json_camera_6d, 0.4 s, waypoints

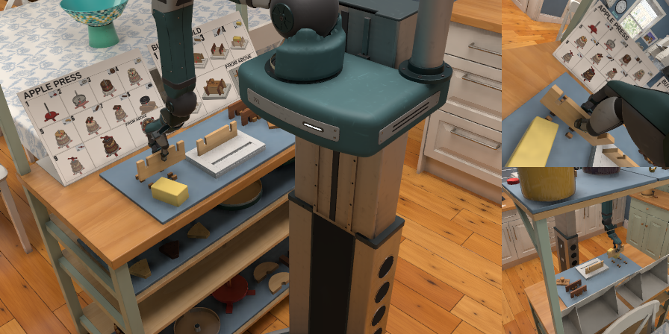R -254 -34 1507, 4 81 59, -70 -40 60, 5, tips 15 35 124, 21 55 126, 5 56 125. Base. Camera 961, -4 -81 -59
{"arm": {"position": [-0.254, -0.034, 1.507], "rotation": [-0.714, 0.438, -0.546, -0.698, -0.397, 0.595], "gripper": 0.005, "thumb": [0.015, 0.035, 0.124], "index": [0.021, 0.055, 0.126], "middle": [0.005, 0.056, 0.125]}, "base": [0.000, 0.000, 0.000]}

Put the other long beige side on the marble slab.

{"arm": {"position": [-0.209, -0.025, 1.485], "rotation": [-0.719, 0.447, -0.532, -0.693, -0.405, 0.597], "gripper": 0.000, "thumb": [0.017, 0.051, 0.119], "index": [0.020, 0.043, 0.121], "middle": [0.005, 0.051, 0.123]}, "base": [0.000, 0.000, 0.000]}
